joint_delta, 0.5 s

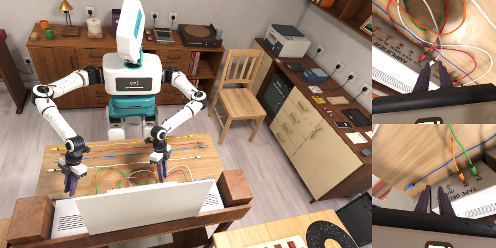R joints 105 41 -115 79 -100 69 -94, 635 -337 86, 36 -22 -91, 68 72 9, 23. L joints 99 20 -105 81 76 -73 113, 620 110 86, 41 9 -91, -70 67 -25, 22. Torso joints 304. Base. Camera 1222 -79 1151, -65 27 -71, 23 96 16

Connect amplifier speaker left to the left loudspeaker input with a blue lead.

R487462494423510568643500 L505538476442526411577500 B500500500
